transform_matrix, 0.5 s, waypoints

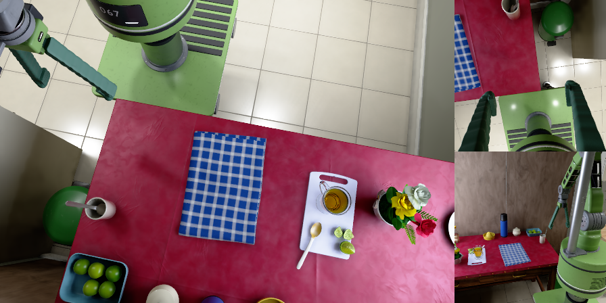R 458 1 1058, 0 0 -100, 0 -100 0, 140. Camera 701 407 1735, -23 -5 -97, -20 98 0
matrix: 1.000 0.000 0.000 0.458 0.000 -1.000 0.000 0.001 0.000 0.000 -1.000 1.058; gripper: 0.140

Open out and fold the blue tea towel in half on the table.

matrix: 1.000 0.000 0.000 0.458 0.000 -1.000 0.000 0.001 0.000 0.000 -1.000 1.040
